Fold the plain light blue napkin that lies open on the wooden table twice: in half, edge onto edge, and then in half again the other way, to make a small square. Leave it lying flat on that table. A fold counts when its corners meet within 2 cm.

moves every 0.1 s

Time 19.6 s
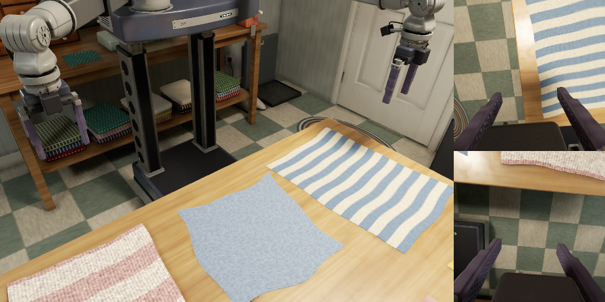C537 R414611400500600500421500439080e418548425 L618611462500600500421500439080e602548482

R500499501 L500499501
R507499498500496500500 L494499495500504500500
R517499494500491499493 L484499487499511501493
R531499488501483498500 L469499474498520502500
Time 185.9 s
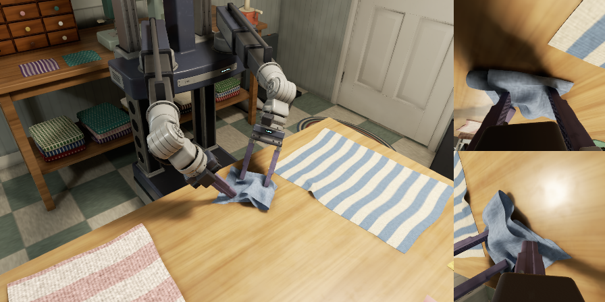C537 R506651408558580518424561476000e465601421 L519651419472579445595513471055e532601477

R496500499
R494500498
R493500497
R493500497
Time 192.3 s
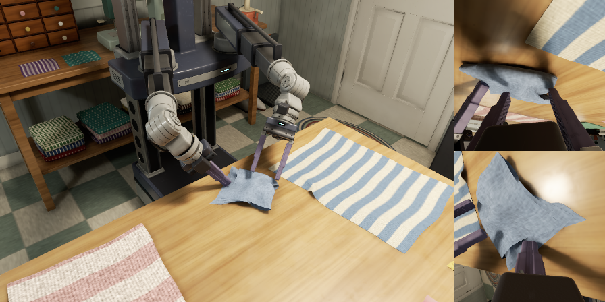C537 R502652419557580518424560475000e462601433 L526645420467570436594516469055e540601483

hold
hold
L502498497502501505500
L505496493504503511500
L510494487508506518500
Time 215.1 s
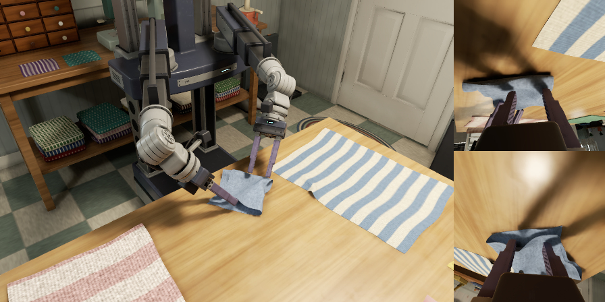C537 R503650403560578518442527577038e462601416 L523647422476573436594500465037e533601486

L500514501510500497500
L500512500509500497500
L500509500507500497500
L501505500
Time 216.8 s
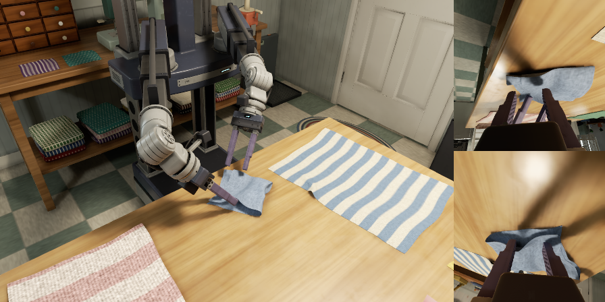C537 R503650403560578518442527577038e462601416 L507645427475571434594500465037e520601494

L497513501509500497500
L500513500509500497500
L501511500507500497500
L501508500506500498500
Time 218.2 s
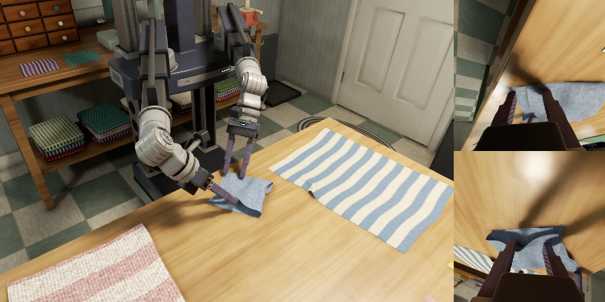C537 R503649402562576520442527577038e461601415 L506652428480581444594500465037e517601487

R486490490509497497500
R479490487513495499500
R474493485514494503500
R473495486513495505500
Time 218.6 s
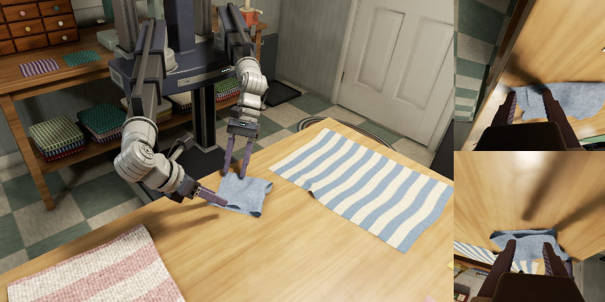C537 R495646398562571534438517577038e454601401 L506652428480581444594500465037e517601487

R479498491509496505500
R486499494505497504500
R494499498
R499499499501500501500
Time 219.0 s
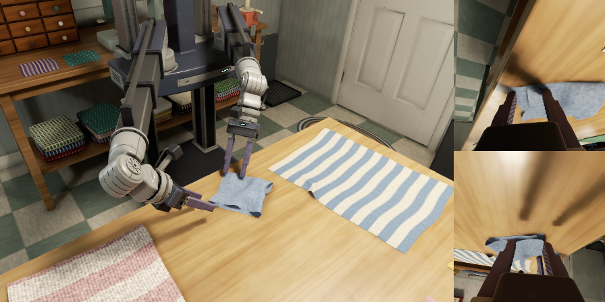C537 R489645395557570543435507575038e452601393 L506652428480581444594500465037e517601487

R500499501
hold
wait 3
R502499501
hold
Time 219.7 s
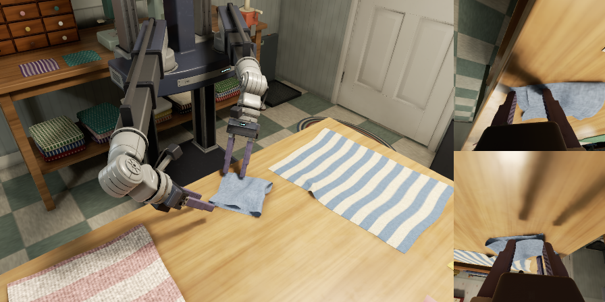C537 R489645395557570543435507576038e452601393 L506652428480581444594500465037e517601487

hold
hold
L501497500499501501500
L501494500497501502500
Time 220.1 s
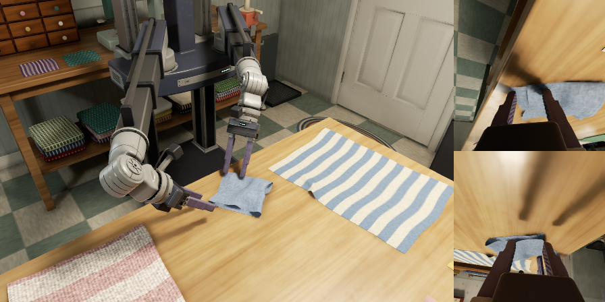C537 R489645395557570543435507576038e452601393 L506651428479580444594500465037e517601487

L502489500493500503500
R500498500 L505483501490500504500
R497496500501499499500 L511478501487500505500
R494493499502499498500 L519476500486500505500
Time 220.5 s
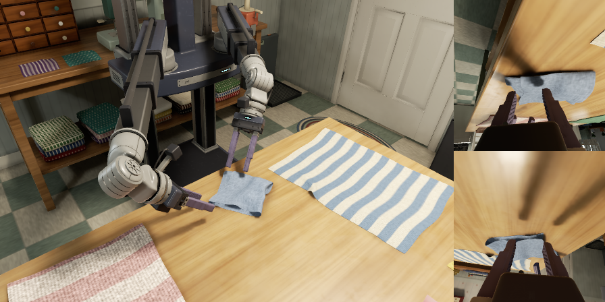C537 R489645395557569544434507575038e452601393 L509645427474570433593501464037e521601493

R492491498503500496500 L525477499487500505500
R492490498503501496500 L528480498489500504500
R493492498502501497500 L524485498492500503500
R496494499501500498500 L516491499
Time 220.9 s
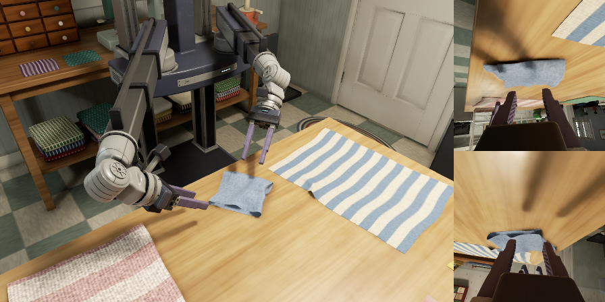C537 R486642394561565546435507576038e447601390 L519639426471560425593501464037e531601498

L508495499
hold
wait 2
L500498501500500500500
R500495501e499496501 L500495501e499496501
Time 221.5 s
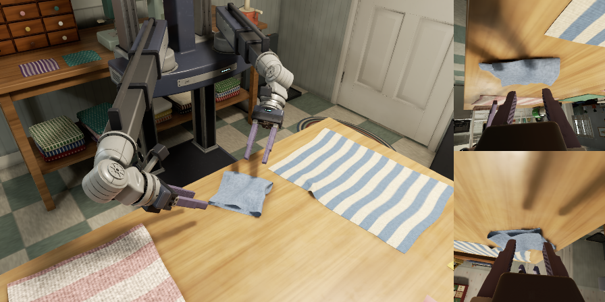C537 R485642394561564546435507576038e446601390 L520638426471559425593501464037e532601498

R500488501e499490501 L500488501e499490501
R500480501e499482500 L500480501e499482501
R501473501e499478499 L500474501e500478502
R501468501e498475498 L501468501e500475503
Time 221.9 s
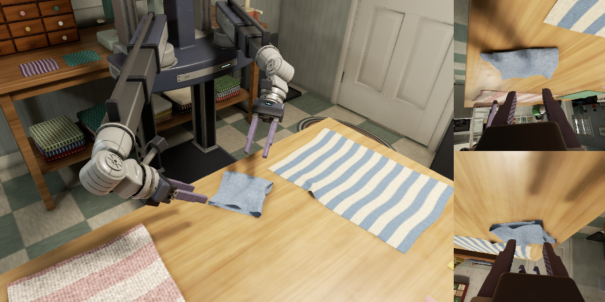C537 R485636394561564546435507576038e446595390 L520632426471559425593501464037e532595498

R500466501e497475498 L501467501e501475503
R500469501e498476499 L501470501e500476502
R500471501e499476500 L500472501e499476501
R501472501e500476500 L500472501e499476501
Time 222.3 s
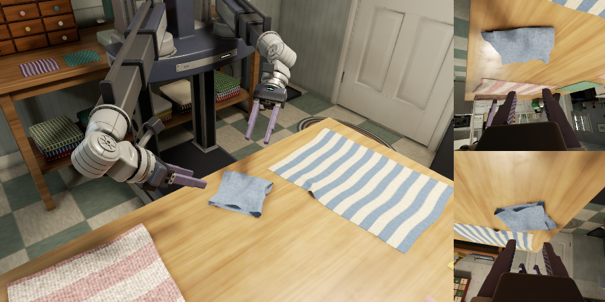C537 R485625394562563547435507576038e446585390 L520621426471558424593501464037e533585498

R501470501e499476499 L500470501e499476501
R501470501e499476499 L500471501e500476501
R500471501e499476500 L500472501e500476501
R500474501e500476500 L500474501e499476500
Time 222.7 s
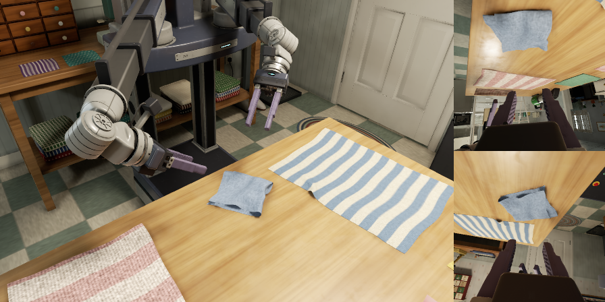C537 R485616394562563547435507576038e446575390 L520612426470557424593501464037e532575498

R500478501e501476502 L500479501e499476498
R501486501e501484501 L501486501e499484498
hold
hold
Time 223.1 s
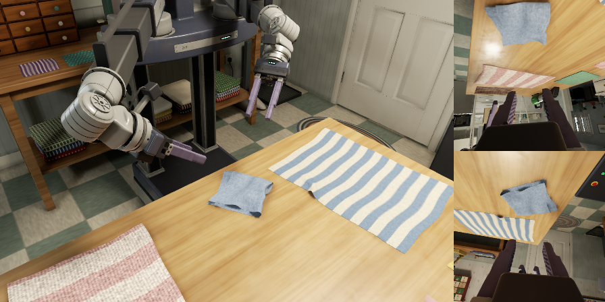C537 R485609394561565546435507576038e446568390 L520606426471559425593501464037e532568498

hold
hold
hold
hold
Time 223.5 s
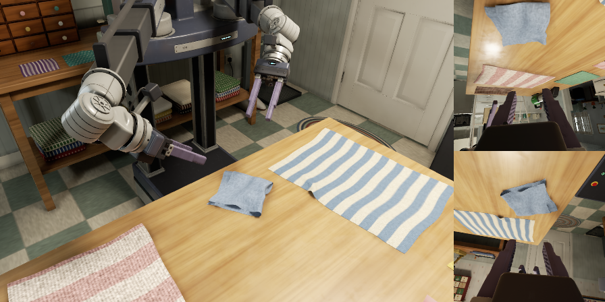C537 R485609394561565546435507576038e446569390 L520606426471559425593501464037e532569498

hold
hold
hold
hold
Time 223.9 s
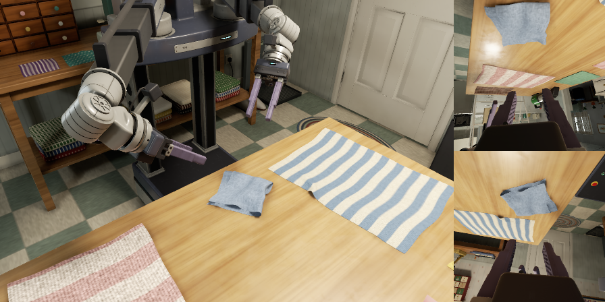C537 R485609394561565546435507576038e446569390 L520606426471559425593501464037e532569498

done
